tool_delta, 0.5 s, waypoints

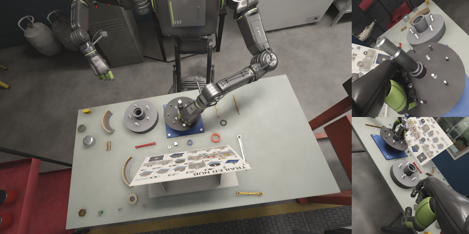R -430 747 575, -1 100 -1, 57 0 -82, 15, tips 17 26 106, 17 68 108, 6 44 74, -10 40 66, -21 39 60. L -29 841 360, 0 100 2, 92 -1 38, 7, tips 20 -30 106, 18 -62 106, 6 -43 71, -10 -40 64, -21 -39 58. Base. Camera 1761, -10 91 40, 99 11 0

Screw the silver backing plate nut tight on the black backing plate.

R501500499500500501499t500500500i500500500m500500500r500500500l500500498 L500504499504501391499t498500501i500503502m500500503r500500503l500500502 B500500500
